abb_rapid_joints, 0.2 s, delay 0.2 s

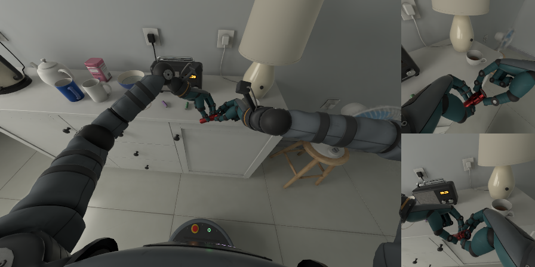R joints 96 50 -103 123 -143 49 -49, 488 -33 115, 19 69 -70, 95 -30 -3, 19, tips 16 31 124, 24 64 125, 6 65 125, -10 43 56, -22 42 51. L joints 68 26 -54 77 85 -74 28, 503 0 92, -42 -43 -80, -86 46 21, 16, tips 15 -31 124, 23 -62 125, 6 -61 124, -10 -43 56, -22 -42 51. Torso joints 634. Camera 130 5 468, 61 5 -79, 8 -100 0
T_ROB_R: MoveAbsJ [95.7,49.6,-103.2,122.8,-142.7,49.4,-49.3], vmax, fine, tool0;
T_ROB_R: g_MoveTo 19.0;
T_ROB_R: Set_thumb [15.7,30.5,124.0];
T_ROB_R: Set_index [24.0,64.3,125.0];
T_ROB_R: Set_middle [6.2,64.7,125.3];
T_ROB_R: Set_ring [-10.1,43.4,55.5];
T_ROB_R: Set_little [-22.0,41.8,50.6];
T_ROB_L: MoveAbsJ [67.6,25.8,-53.9,76.7,84.8,-74.4,27.7], vmax, fine, tool0;
T_ROB_L: g_MoveTo 15.9;
T_ROB_L: Set_thumb [14.8,-30.9,124.1];
T_ROB_L: Set_index [23.3,-62.1,124.5];
T_ROB_L: Set_middle [6.5,-61.5,124.4];
T_ROB_L: Set_ring [-9.9,-42.9,55.6];
T_ROB_L: Set_little [-22.1,-42.0,50.9];
Set_torso [634.3];

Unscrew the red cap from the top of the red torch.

T_ROB_R: MoveAbsJ [97.2,46.5,-101.1,121.4,-133.0,56.8,-43.8], vmax, fine, tool0;
T_ROB_R: g_MoveTo 26.9;
T_ROB_R: Set_thumb [15.8,25.5,124.0];
T_ROB_R: Set_index [23.4,69.5,125.3];
T_ROB_R: Set_middle [6.1,69.8,125.4];
T_ROB_R: Set_ring [-10.4,42.8,55.7];
T_ROB_R: Set_little [-21.6,41.8,50.6];
T_ROB_L: MoveAbsJ [65.0,29.4,-53.7,85.2,80.0,-69.6,34.4], vmax, fine, tool0;
T_ROB_L: g_MoveTo 1.3;
T_ROB_L: Set_thumb [17.2,-51.6,116.9];
T_ROB_L: Set_index [22.4,-52.7,122.0];
T_ROB_L: Set_middle [5.6,-51.9,120.4];
T_ROB_L: Set_ring [-10.0,-43.1,55.3];
T_ROB_L: Set_little [-21.7,-42.1,51.1];
